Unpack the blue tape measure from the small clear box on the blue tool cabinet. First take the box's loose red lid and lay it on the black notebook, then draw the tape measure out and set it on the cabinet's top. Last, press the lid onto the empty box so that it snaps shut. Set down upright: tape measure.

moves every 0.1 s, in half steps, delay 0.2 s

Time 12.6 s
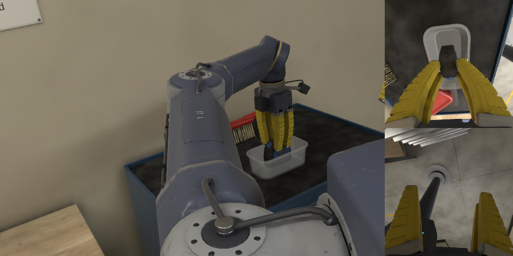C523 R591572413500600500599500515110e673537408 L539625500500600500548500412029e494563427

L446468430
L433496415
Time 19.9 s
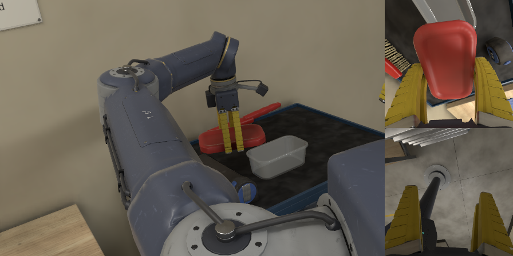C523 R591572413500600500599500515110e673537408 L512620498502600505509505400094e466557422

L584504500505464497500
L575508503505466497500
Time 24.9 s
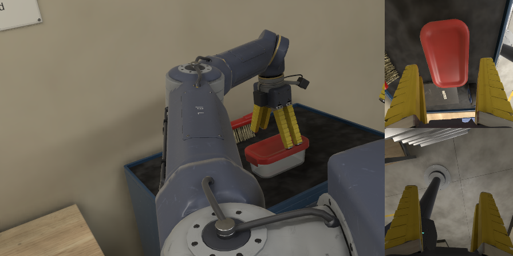C523 R591572413500600500599500515110e673537408 L539621500500600501548501412110e493561427

L489454457e453474489
L493468468
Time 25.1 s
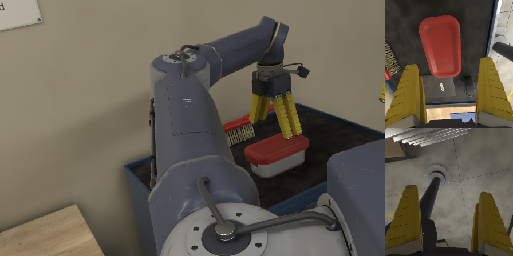C523 R591572413500600500599500515110e673537408 L538613495500600501548501412110e488555426

L496486483
hold
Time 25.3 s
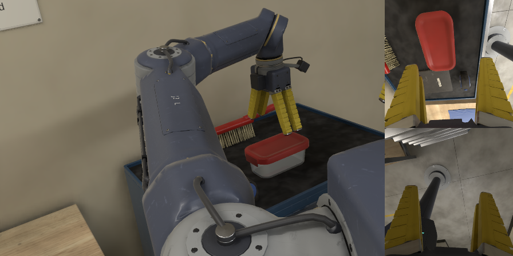C523 R591572413500600500599500515110e673537408 L537608490500600501548501412110e480551424

hold
hold
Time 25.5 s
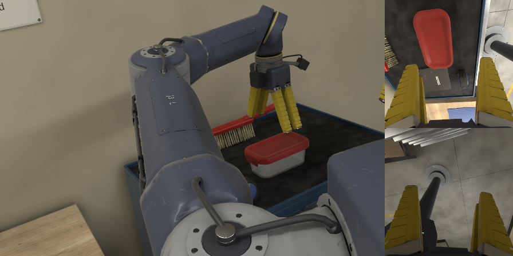C523 R591572413500600500599500515110e673537408 L537608490500600501548501412110e480551424

hold
hold
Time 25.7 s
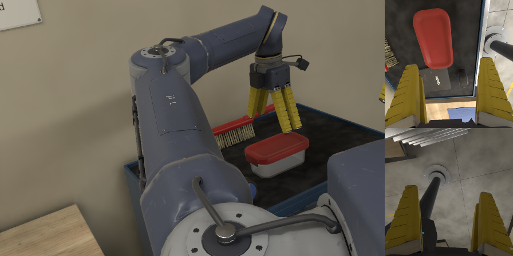C523 R591572413500600500599500515110e673537408 L537608490500600501548501412110e480551424

hold
hold
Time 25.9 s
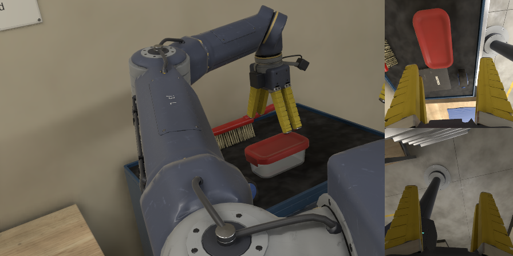C523 R591572413500600500599500515110e673537408 L537608490500600501548501412110e480551424

hold
hold
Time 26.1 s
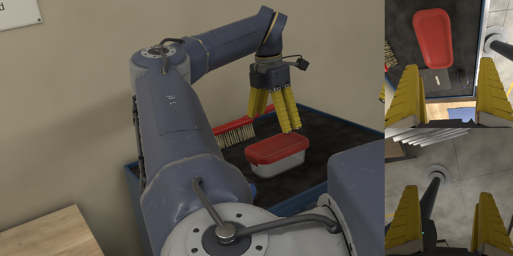C523 R591572413500600500599500515110e673537408 L537608490500600501548501412110e480551424

hold
hold
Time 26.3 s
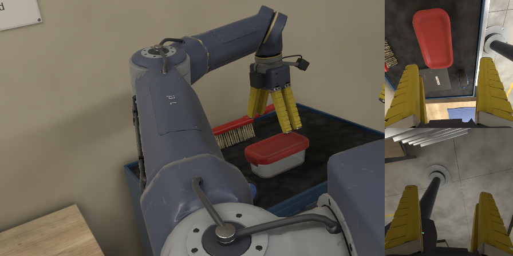C523 R591572413500600500599500515110e673537408 L537608490500600501548501412110e480551424

done
